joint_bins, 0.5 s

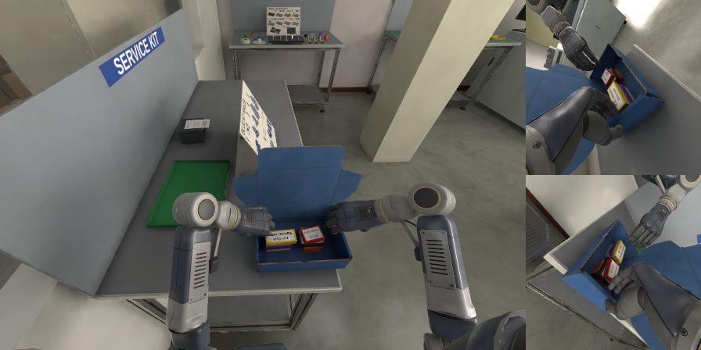R joints 70 31 -54 105 68 -101 -87, 421 -248 937, 34 0 -94, -1 100 -1, 20, tips 15 31 124, 21 66 125, 4 66 125, -13 66 122, -27 69 109. L joints -50 21 38 110 20 -100 -77, 422 4 936, 34 0 -94, -1 100 0, 23, tips 15 -29 124, 21 -66 125, 4 -68 125, -12 -67 121, -28 -69 109. Torso joints 611. Base. Camera 114 -5 1475, 71 -3 -71, -5 -100 0

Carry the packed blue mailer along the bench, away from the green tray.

128 119 123 119 118 136 115 60 128 127 129 128 128 128 128 128 128 128 128 128 128 128 128 127 118 129 118 133 145 123 43 128 125 127 128 130 127 128 130 128 128 129 128 128 128 128 128 128 128 128
